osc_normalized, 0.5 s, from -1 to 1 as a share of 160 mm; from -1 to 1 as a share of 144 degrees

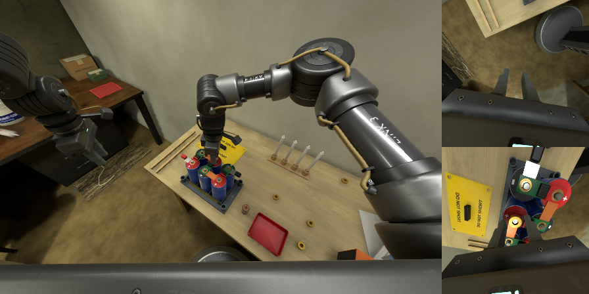R 488 21 188, 0 0 -100, -99 14 0, 37. L 405 370 303, 0 0 -100, -94 -35 0, 27. Base. Camera 127 0 675, 65 -1 -76, -1 -100 0

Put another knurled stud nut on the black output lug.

[-0.088, -0.248, 0.133, 0.000, 0.000, 0.117, 0.32, 0.000, 0.000, 0.000, 0.000, 0.000, 0.000, 0.51, 0.000, 0.000, 0.000]
